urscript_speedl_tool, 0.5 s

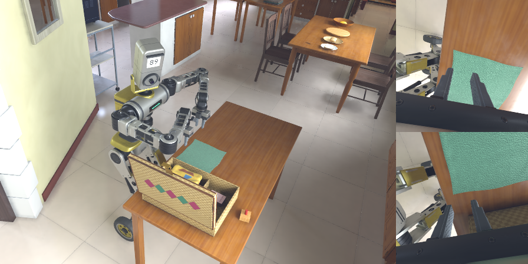R -1 1152 1424, -1 100 0, 87 0 -49, 34. L 103 1149 1606, 0 100 0, 87 0 -49, 34. Base. Camera 1287, 5 60 80, 100 -8 0

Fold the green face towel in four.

speedl(in_tool([0.007, -0.025, 0.187, 0.00, 0.00, 0.00]), a=5) # right
rq_move(177) # right
speedl(in_tool([-0.007, -0.016, 0.194, 0.00, 0.00, 0.00]), a=5) # left
rq_move(177) # left
set_base([0.000, 0.000, 0.000])
